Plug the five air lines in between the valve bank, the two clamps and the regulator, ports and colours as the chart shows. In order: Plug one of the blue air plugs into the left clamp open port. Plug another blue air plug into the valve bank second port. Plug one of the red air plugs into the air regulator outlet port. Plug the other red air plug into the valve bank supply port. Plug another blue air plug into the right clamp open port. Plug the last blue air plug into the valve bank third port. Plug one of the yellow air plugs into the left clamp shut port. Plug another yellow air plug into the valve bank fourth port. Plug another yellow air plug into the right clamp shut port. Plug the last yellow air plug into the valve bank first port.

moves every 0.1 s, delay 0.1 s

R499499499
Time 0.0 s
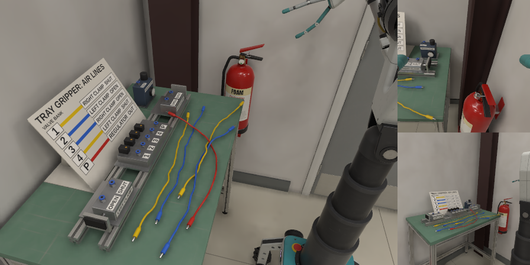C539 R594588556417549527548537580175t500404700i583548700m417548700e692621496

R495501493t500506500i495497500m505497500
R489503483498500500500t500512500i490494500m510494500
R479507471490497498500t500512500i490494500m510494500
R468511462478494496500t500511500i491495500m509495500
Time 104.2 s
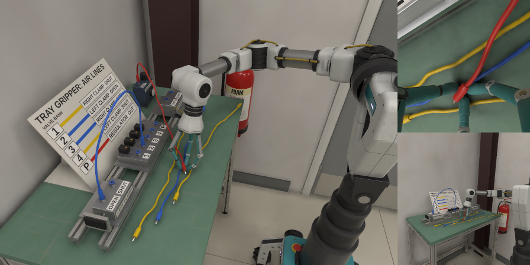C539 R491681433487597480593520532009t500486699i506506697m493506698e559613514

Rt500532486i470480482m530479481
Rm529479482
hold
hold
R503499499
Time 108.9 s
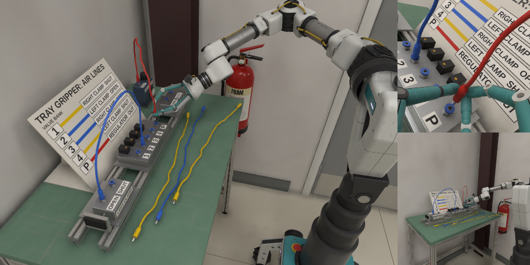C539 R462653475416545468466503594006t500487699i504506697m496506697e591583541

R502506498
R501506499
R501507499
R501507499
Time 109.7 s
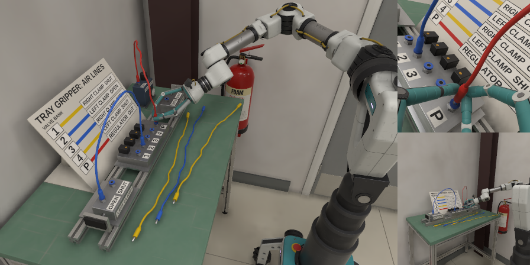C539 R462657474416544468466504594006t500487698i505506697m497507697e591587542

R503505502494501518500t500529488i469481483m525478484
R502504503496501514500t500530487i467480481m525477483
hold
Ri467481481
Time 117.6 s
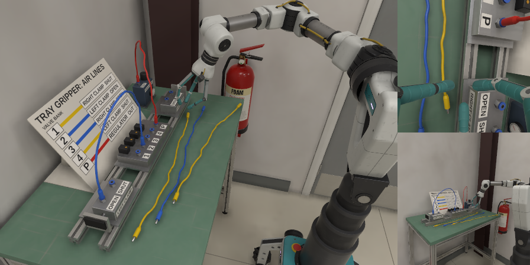C539 R491656499463593506426467559031t500478700i518511699m481511700e593584542

R527491551518477465500
R526496552516478466500e475482481
R520506543513482471500
R514513531510487478500
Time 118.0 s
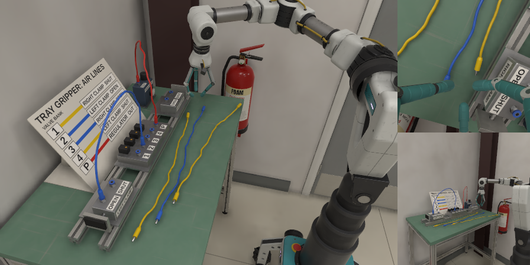C539 R502654516497598520406490531031t500478700i518511699m481511700e586579538

R508513516507493487500
R504508507
hold
hold
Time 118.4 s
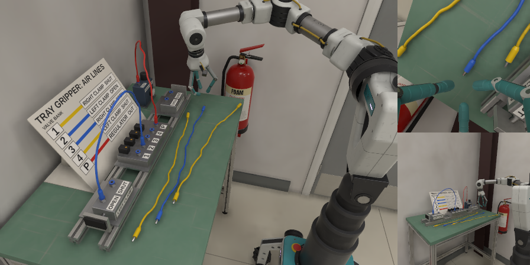C539 R507658525513595529402507520031t500478700i518511699m481511700e581577534

hold
R500513498
R501526498
R501538498500501500500
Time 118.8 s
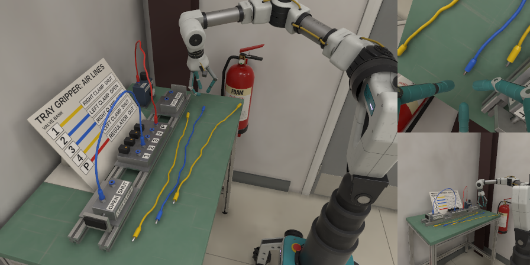C539 R507659525513595530402507520031t500478700i518511699m481511700e580578534

R501539499
R501528498
hold
hold
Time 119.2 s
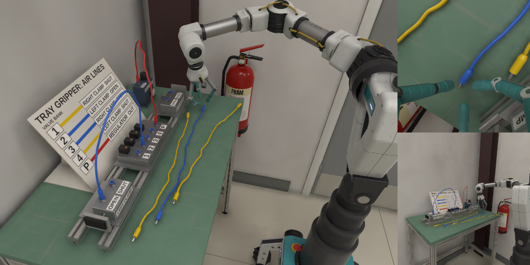C539 R507672525514595530403508521031t500478700i518511699m481511700e579584534

hold
hold
R501508500503501500500t500503500i498499500m503498500
R501517501505501499500t500505498i495497498m506496498
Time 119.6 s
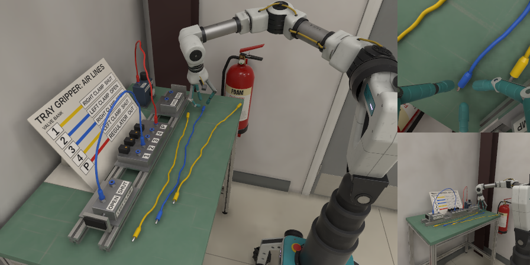C539 R507673525513594530403507521030t500479700i518511699m482511700e579584534

R501525500505500499500t500514495i484490494m517490493
R500526500504500499500t500502499i498498499m503498499
R501522499t500507498i492495497m509495497
R501517499t500494503i508505504m491505504
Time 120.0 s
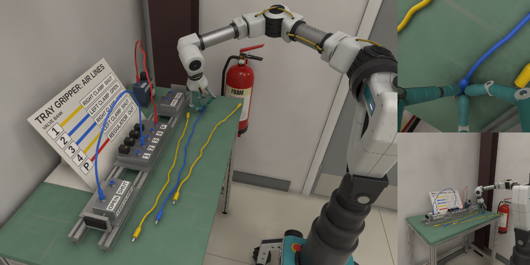C539 R507680526515593535403507522011t500485697i509506696m492505697e576587532

R501512499t500496503i508504504
R500510500t500497503i511505505m490505504
Rt500498502i514506506m497502501
Ri516507506
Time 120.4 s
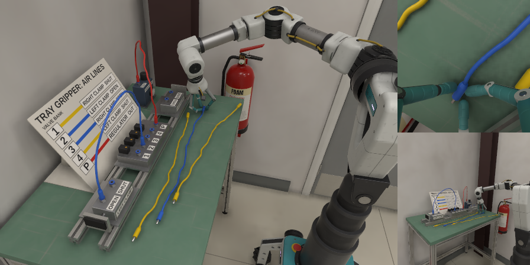C539 R507681525515592535403507522017t500483699i506505696m484509700e575588531

Rt500497502i518508507
Ri520509507
Ri522509508
Ri524510508
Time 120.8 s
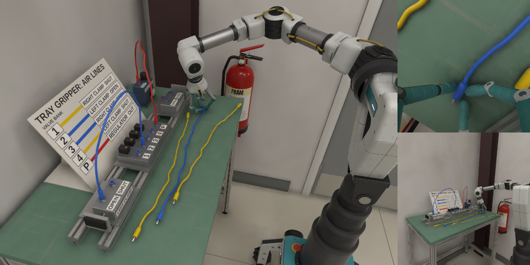C539 R507681525515592535403507522017t500482700i507505696m484509700e575588531

Ri526511508
Ri527512508
Ri529513508
Rt500499501i517507507m503498500
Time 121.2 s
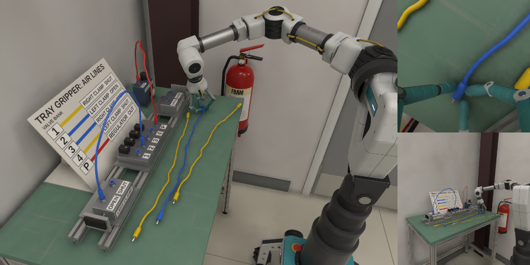C539 R507681525515593535403507522017t500482700i507505696m484509700e575588531

Rt500501500i509504504m505497500
Ri507503504
Ri507503503m505497500
Rt500501500m505497500
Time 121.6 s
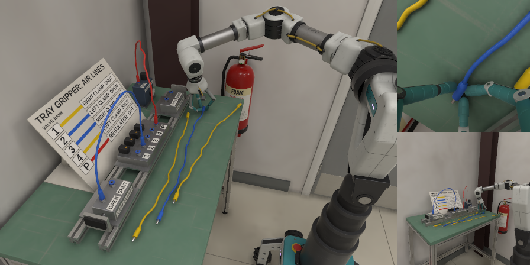C539 R507681525515593535403507522014t500482699i506505696m489507700e575588531

Rt500501500m505497500
Ri505502503m502499499
Rt500512496i492494498m515491493
Rt500524491i478487490m528483484
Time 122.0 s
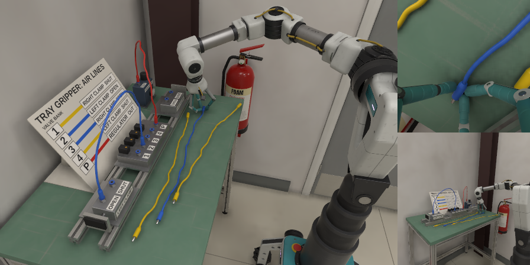C539 R507681525515593535403507522011t500482699i506504696m493505700e575588531

Rt500531487i470481483m535479478
Ri472482484
Rm533480480
Rt500529489
